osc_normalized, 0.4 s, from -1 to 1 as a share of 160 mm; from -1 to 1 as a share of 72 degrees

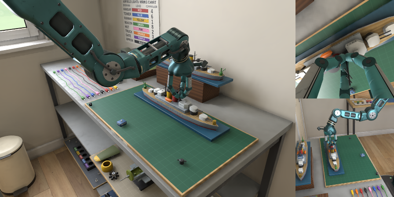R 598 51 100, 0 0 -100, -85 -53 0, 0, tips 0 -4 152, 7 4 152, -10 6 152. Base. Camera 57 -527 491, 49 74 -46, 82 -57 -5

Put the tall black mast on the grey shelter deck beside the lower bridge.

[-0.002, -0.002, -0.016, 0.000, 0.000, 0.000, 1.00, 0.000, 0.000, 0.000, -0.006, 0.000, -0.004, 0.000, 0.000, 0.000, 0.000, 0.000, 0.000]
